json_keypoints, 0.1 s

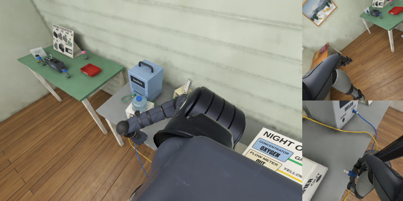R 334 -315 67, 39 -30 -87, -92 -12 -37, 2, tips 18 34 106, 18 58 107, 6 45 63, -10 43 56, -22 41 51. L 432 218 537, 0 0 -100, -100 0 0, 96, tips 15 12 123, 21 -106 124, 4 -106 125, -13 -107 122, -28 -104 102. Base. Head -58 50. Camera 94 -65 811, 34 -55 -77, -85 -53 0
{"right": {"points": [287.5, -278.7, 171.4, 344.5, -313.4, 71.1, 323.8, -316.1, 62.7], "thumb": [17.6, 34.0, 106.0], "index": [18.4, 57.6, 107.3], "middle": [6.4, 45.3, 62.8], "ring": [-10.5, 43.2, 55.7], "little": [-21.9, 41.4, 50.9]}, "left": {"points": [432.7, 218.2, 657.4, 374.4, 218.2, 537.5, 490.4, 218.2, 537.2], "thumb": [15.1, 12.0, 123.1], "index": [21.1, -105.7, 124.2], "middle": [4.0, -106.2, 125.3], "ring": [-12.5, -106.9, 121.6], "little": [-28.1, -104.4, 102.2]}, "base": [0.0, 0.0, 0.000], "head": [-1.011, 0.872]}

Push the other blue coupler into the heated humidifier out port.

{"right": {"points": [285.8, -278.4, 172.3, 341.9, -313.3, 71.6, 323.5, -315.6, 64.2], "thumb": [18.5, 44.2, 101.5], "index": [20.3, 47.2, 101.5], "middle": [6.4, 44.5, 63.5], "ring": [-10.7, 43.6, 55.4], "little": [-21.1, 40.6, 51.5]}, "left": {"points": [430.0, 218.1, 658.3, 371.9, 218.1, 538.3, 487.9, 218.1, 538.3]}, "base": [35.0, 0.0, 0.000], "head": [-1.008, 0.871]}
